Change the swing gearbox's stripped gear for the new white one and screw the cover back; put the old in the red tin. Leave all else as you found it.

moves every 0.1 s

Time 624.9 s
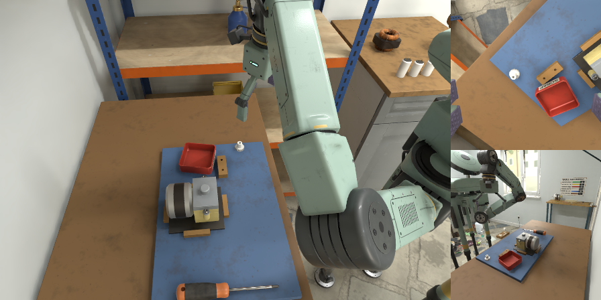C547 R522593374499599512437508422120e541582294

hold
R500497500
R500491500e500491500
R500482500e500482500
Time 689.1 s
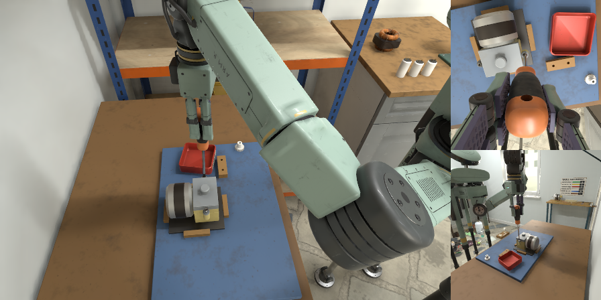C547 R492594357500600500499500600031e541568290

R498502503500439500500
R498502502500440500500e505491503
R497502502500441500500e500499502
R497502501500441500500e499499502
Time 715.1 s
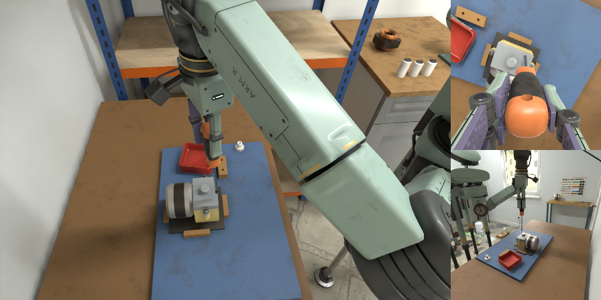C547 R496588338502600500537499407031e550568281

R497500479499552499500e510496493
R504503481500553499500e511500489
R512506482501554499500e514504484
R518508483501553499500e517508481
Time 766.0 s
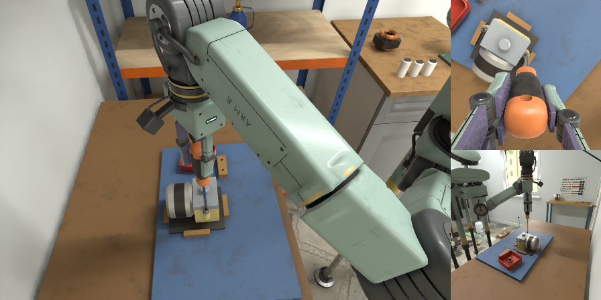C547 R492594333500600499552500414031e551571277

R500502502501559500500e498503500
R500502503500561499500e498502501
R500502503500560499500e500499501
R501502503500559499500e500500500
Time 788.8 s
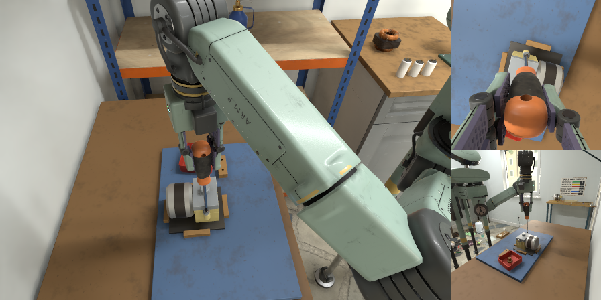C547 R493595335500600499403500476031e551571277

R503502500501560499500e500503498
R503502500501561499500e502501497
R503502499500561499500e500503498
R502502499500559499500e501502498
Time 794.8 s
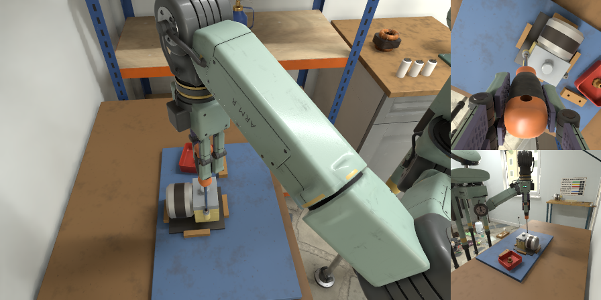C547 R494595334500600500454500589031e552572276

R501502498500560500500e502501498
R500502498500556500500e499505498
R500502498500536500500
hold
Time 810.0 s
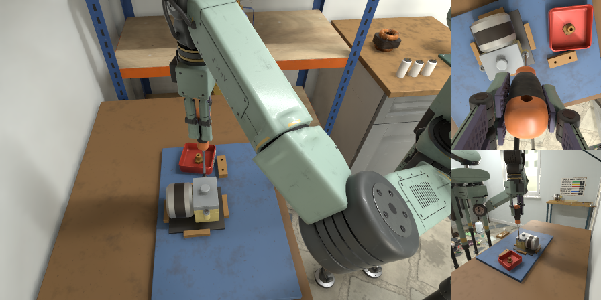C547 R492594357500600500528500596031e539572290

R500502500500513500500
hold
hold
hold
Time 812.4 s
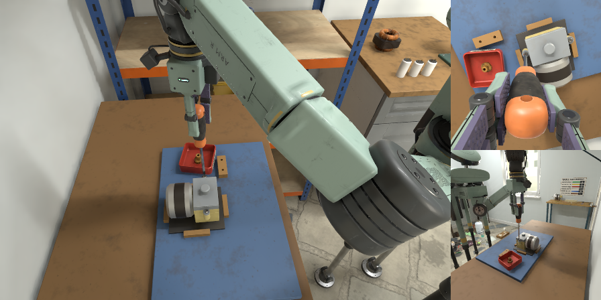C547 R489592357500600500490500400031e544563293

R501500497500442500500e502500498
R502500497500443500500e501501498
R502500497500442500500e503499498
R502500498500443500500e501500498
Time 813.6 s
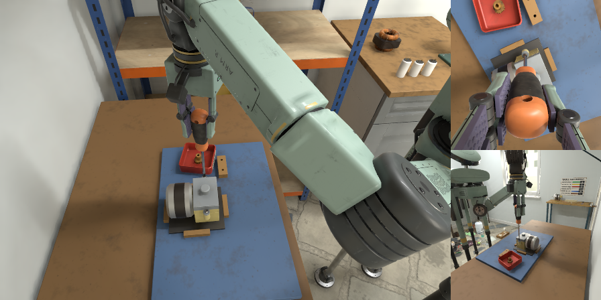C547 R491594355500600500591500458031e545565290

R497502501500557499500
R497502502500559499500
R498502503500560500500
R498502503501561499500e495506501
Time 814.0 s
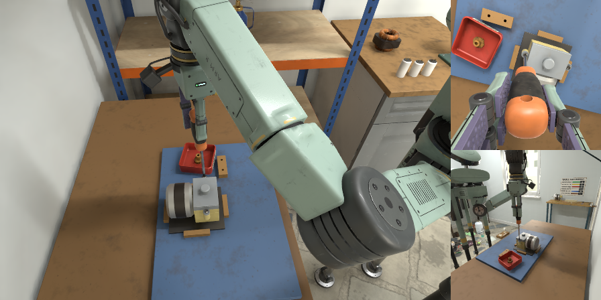C547 R489594356500600499527499404031e539571291

R499502503501560499500
R500502503501561499500e499501501
R500502503500559500500
R501502503500559499500e500500500
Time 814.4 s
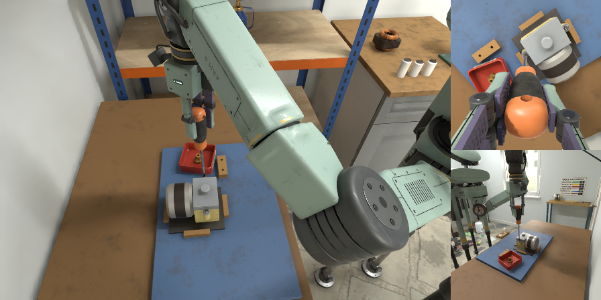C547 R489594358500600500443499418031e538572292

R501502503500560499500e499501500
R502502503500561499500e501499500
R502502502500559499500e500503499
R503502501501559499500e501501498
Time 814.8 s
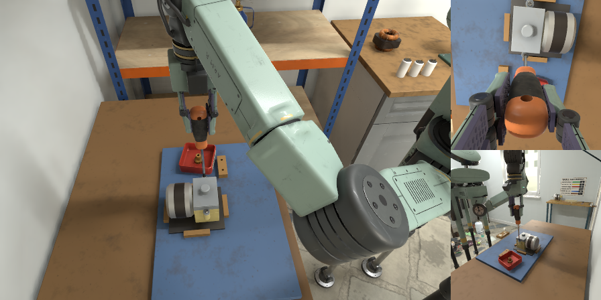C547 R490594359500600499400500493031e538572293

R503502500501560499500e500502498
R503502500500560499500e502500497
R503502500500560499500e500503498
R503502499500561499500e502501497
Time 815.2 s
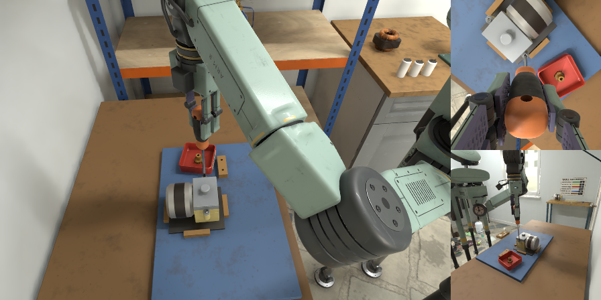C547 R492594358500600499432500573031e538572292

R503502498500561499500e502501496
R502502497500559499500e502502496
R501502497500559499500e503500497
R500502497500555499500e501501498
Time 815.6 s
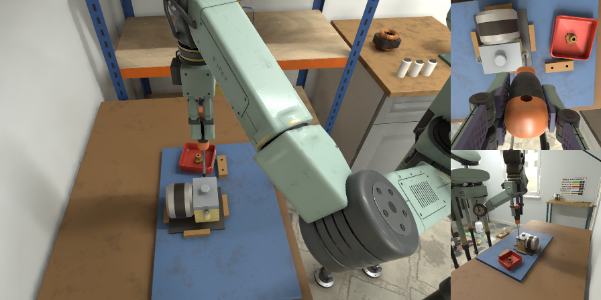C547 R492594357499600500513500599031e539572290

R500502498500535499500
hold
hold
hold
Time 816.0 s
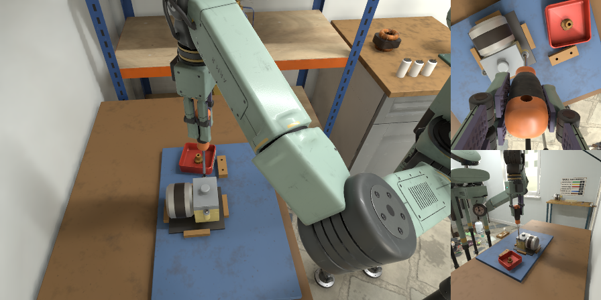C547 R492594357500600500533500594031e539572290

hold
hold
R500497501500494499500
R500493501500486499500
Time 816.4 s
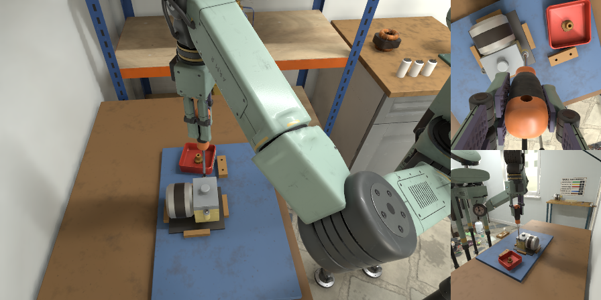C547 R492594357500600500527500596031e539572290

R500494502500468500500
R500497503500451501500
R499499503500445500500
R498499502500443500500
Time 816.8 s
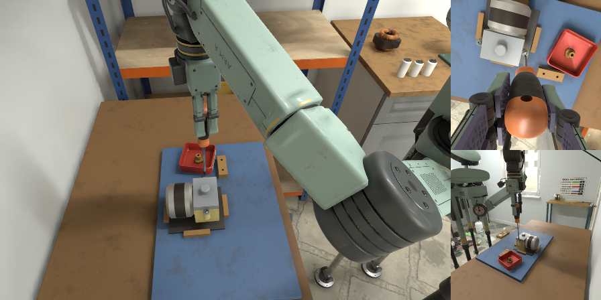C547 R492592358500600500458500591031e543566292

R497500502500441500500e506490502
R497500502500442501500e500498502
R497500501500442500500e500499502
R497500500500442500500e499501501
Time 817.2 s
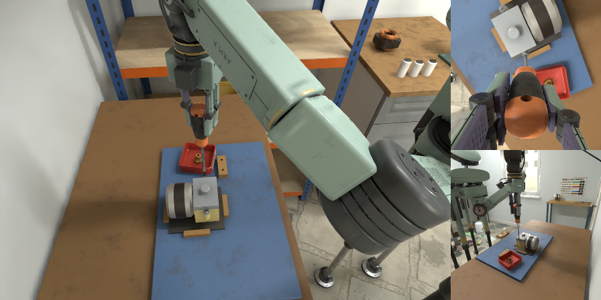C547 R491592359500600500404500526031e544563293

R497499499500442501500e500499501
R497500499500442501500e499500500
R497500498500442500500e499501500
R498500498500442500500e500500500
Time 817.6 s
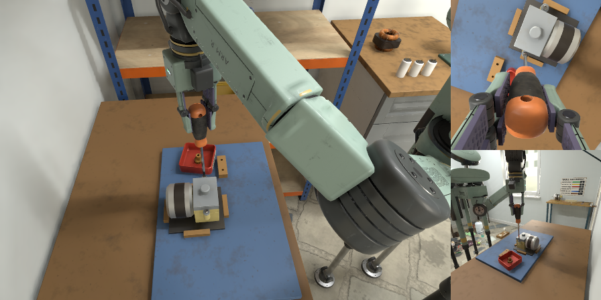C547 R489593358500600500418500443031e544563293

R499499497500442500500e500501499
R499499497500443500500e502498499
R499500497500442500500e501501498
R500500497500442500500e502500498
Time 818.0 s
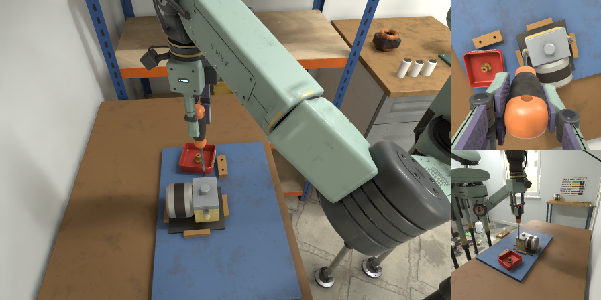C547 R489592357500600500490500401031e544563292

R501500497500442500500e502500497
R502499497500442500500e501501498
R502500498500442500500e503498498
R502500498500443500500e502500498
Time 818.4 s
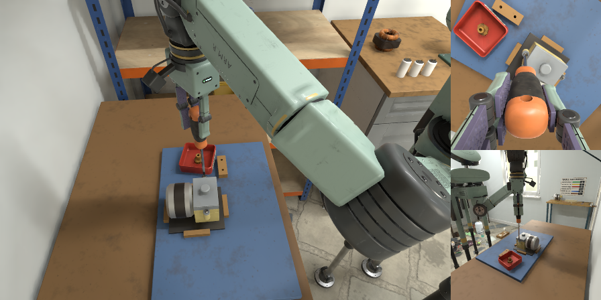C547 R490592356500600500569500428031e545562291

R503499499500443500500e500502498
R503501499500446500500e500502498
R502504499500465499500
R501506500500488499500
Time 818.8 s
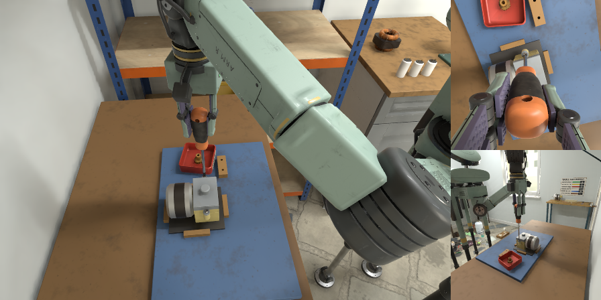C547 R491593355500600500598500482031e545563290

R500505500
R500503501500504500500
R499502500500525500500
R498502501500547500500
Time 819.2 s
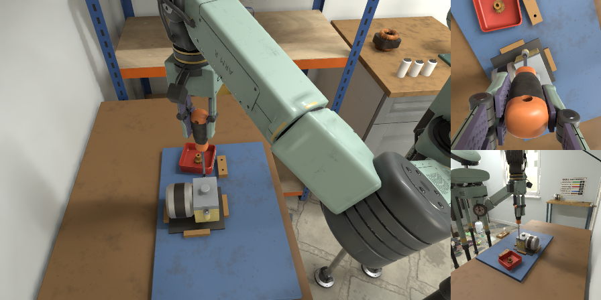C547 R491594355500600500591500459031e545564290

R497502501500558499500
R497502502500560499500
R498502502501559499500
R498502502501560499500e495506501
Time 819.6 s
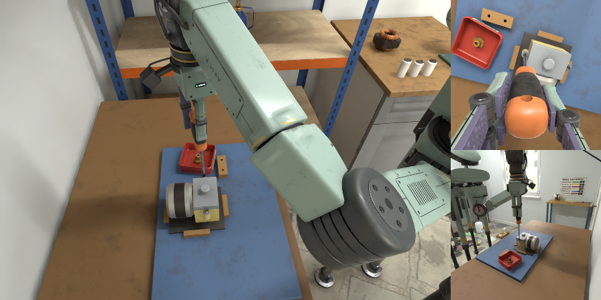C547 R489594356500600500527500404031e539572291

R499502503501560499500
R500502504500560500500e499500501
R500502504500559500500e498502502
R500502503501560499500e500500501
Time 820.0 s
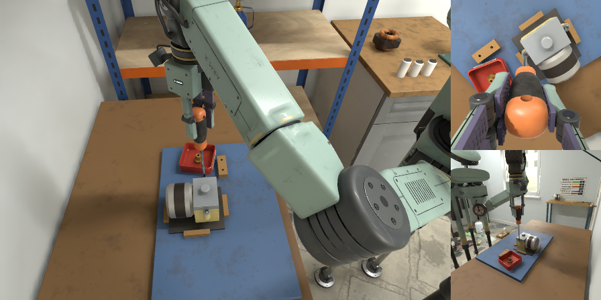C547 R489594358500600499443499418031e538572292

R501502502501560499500
R502502502501560499500e501500499
R503502502500561500500
R503502502500559500500e501499499
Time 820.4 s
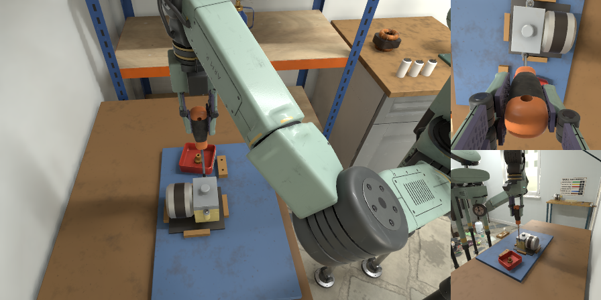C547 R491594358499600500400499493031e538572292

R503502501500560499500e501500499
R503502500500560499500e502499498
R503502499500560499500e500503497
R503502498500559499500e501501497
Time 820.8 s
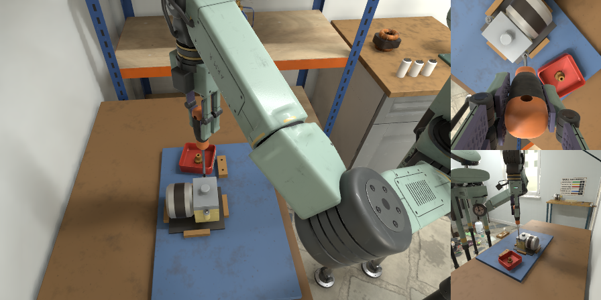C547 R492594358500600500432500573031e538572292

R502502498500560499500e502500497
R501502498500559499500e502501497
R501502497500560499500e503499497
R501502497500556499500e501502497
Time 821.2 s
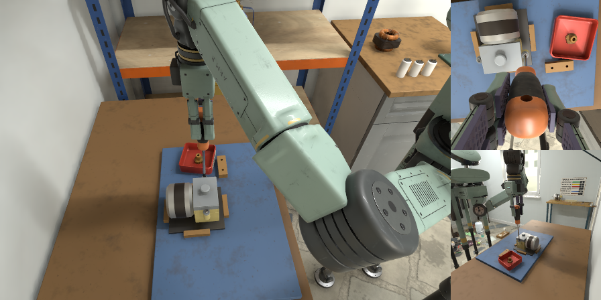C547 R492594357500600500512500599031e539571291

R500502498500535499500
hold
R500502500500502499500
hold
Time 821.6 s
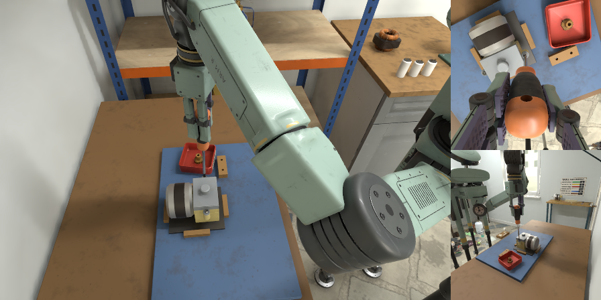C547 R492594357500600500533500594031e539572290

hold
hold
hold
R500497501500494499500
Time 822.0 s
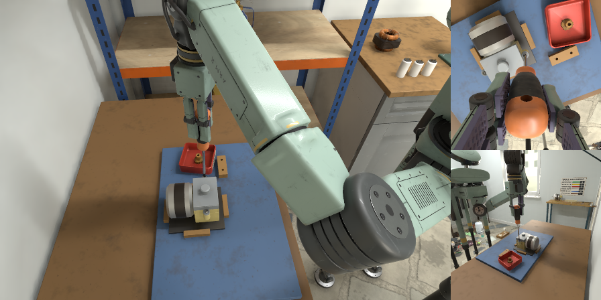C547 R492594357500600500532500595031e539573290

R500493501500486499500
R500493502500468500500
R500497503500451501500
R499500503500444501500e513479501
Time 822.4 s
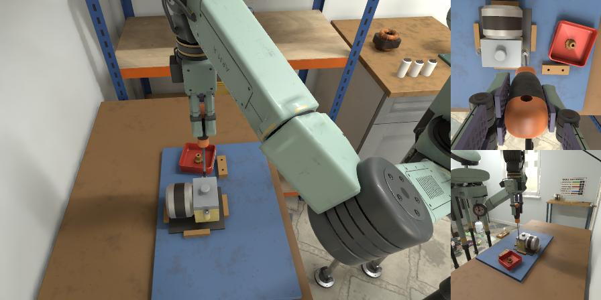C547 R492593358500600500477500597031e541568291

R498500502500442500500
R498499502500443500500e505492502
R497499502500443500500e498502502
R497500501500442500500e499500502
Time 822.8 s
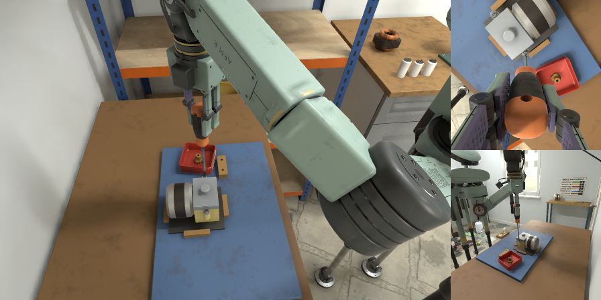C547 R491593359501600500411501546031e544563293

R497500500500443500500e499500501
R497500499500442501500e501499500
R497500499500442501500e499501500
R497500498500441500500e499501500
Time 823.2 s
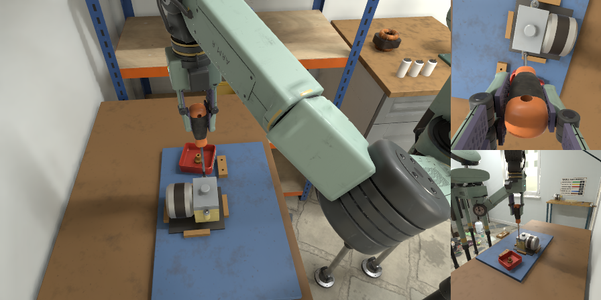C547 R490592358500600500407500462031e544563293

R498500498500443500500e500499500
R499500497500443500500e500501499
R499499497500443500500e502499499
R499500496500441500500e501501499
